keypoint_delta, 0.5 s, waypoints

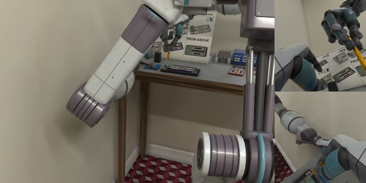R 168 311 1401, -8 99 -10, -99 -9 -12, 0, tips 22 49 153, 25 67 154, 9 56 79. L 85 351 1495, 44 36 82, 4 91 -42, 12, tips 22 -35 154, 23 -82 155, 9 -54 92. Base. Camera 1254, 1 37 93, 100 -3 0

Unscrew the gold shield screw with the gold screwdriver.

R500504500500500501500500499t503517494i503484494m500500501 L500499500500505498500497501t500500500i500500500m500500500 B500499500
